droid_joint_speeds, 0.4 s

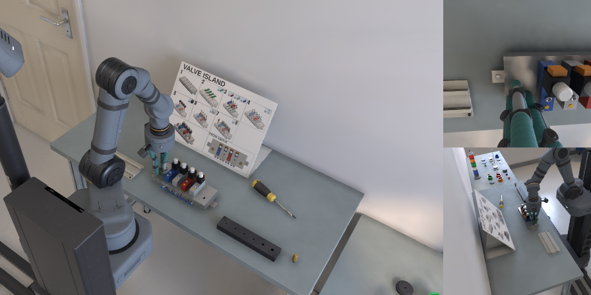R joints -50 55 11 138 -10 36 -57, 400 98 905, 0 0 -100, 68 -73 0, 14. Torso joints 731. Base. Camera -434 -607 2087, 63 35 -69, 55 -83 7

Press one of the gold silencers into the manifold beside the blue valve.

[0.00, 0.01, 0.02, 0.01, 0.00, -0.02, 0.02, 0.81, 0.000, 0.000, 0.000, 0.000]
